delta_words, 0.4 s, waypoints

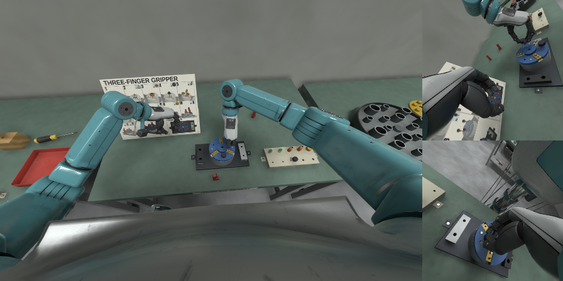R 85 531 336, 4 99 16, -9 17 -98, 14, tips 15 33 124, 24 63 125, 6 61 125. L -172 479 357, 0 100 0, -71 0 -70, 30, tips 15 -24 124, 24 -70 125, 6 -69 125. Base. Camera 650, 0 85 53, 100 0 0

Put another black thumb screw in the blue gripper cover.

R down 4 near 4 close 14t502513496i499492497m500495498 L right 0t500500500i500500500m500499500
